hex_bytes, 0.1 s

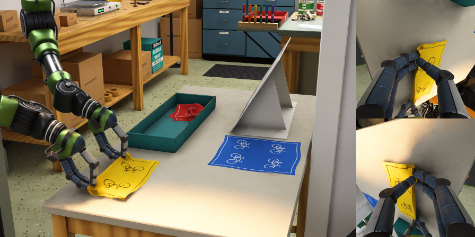R -242 595 1181, 44 89 -12, -86 46 24, 0, tips 0 -8 146, 12 5 147, -12 4 147. L -181 593 1355, 44 89 -15, 84 -46 -29, 0, tips 0 9 145, 12 -4 146, -12 -3 147. Base. Camera 621, 0 34 94, 100 1 0

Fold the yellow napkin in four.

8048217FC79B80A80FD0A8007A47FF80085D80080086A8018097EC7FA8668187F7CF180084D7FD8007AF7FE8007967FD800800800
